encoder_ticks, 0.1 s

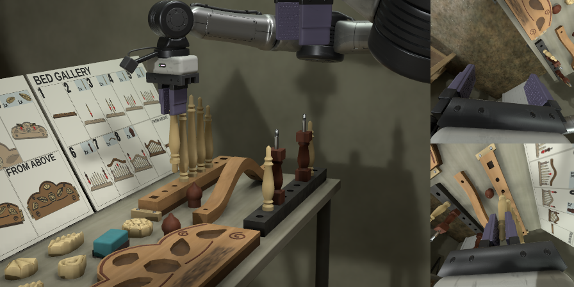R joints 81 62 -72 76 84 -99 -27, 561 -511 195, -1 1 -100, 64 -77 -1, 14. L joints 96 2 -65 89 96 -115 90, 442 -77 364, 0 0 -100, 0 -100 0, 94. Torso joints 337. Base. Camera 729 793 419, -18 -96 -22, -98 19 -1
2970,2753,1228,2908,3001,921,1741,14,3138,2067,1308,3063,3140,739,3074,94,337,0,0,2048

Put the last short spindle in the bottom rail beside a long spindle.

2952,2752,1227,2906,2996,941,1739,0,3138,2067,1308,3063,3140,739,3074,94,337,0,0,2048
